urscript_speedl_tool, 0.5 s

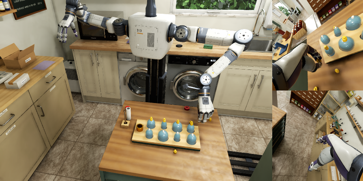R -428 385 1197, 0 100 0, -42 0 -91, 96, tips 15 -12 123, 21 106 124, 4 106 125, -13 107 122, -28 104 102. L 346 739 805, 0 100 0, 3 0 100, 7, tips 15 -34 124, 24 -55 125, 6 -58 125, -10 -40 62, -21 -39 56. Base. Camera 818, -1 55 83, 100 2 0

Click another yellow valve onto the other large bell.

speedl(in_tool([0.000, 0.000, 0.000, 0.00, 0.00, 0.00]), a=5) # right
rq_move(0) # right
set_thumb([0.000, 0.000, 0.000]) # right
set_index([0.000, 0.000, 0.000]) # right
set_middle([0.000, 0.000, 0.000]) # right
set_ring([0.000, 0.000, 0.000]) # right
set_little([0.000, 0.000, 0.000]) # right
speedl(in_tool([0.104, -0.172, -0.076, 0.00, 0.00, -0.02]), a=5) # left
rq_move(255) # left
set_thumb([0.000, 0.000, 0.000]) # left
set_index([0.000, 0.000, 0.000]) # left
set_middle([0.000, 0.002, 0.001]) # left
set_ring([0.000, -0.002, -0.006]) # left
set_little([-0.002, -0.001, -0.005]) # left
set_base([0.000, 0.000, 0.000])
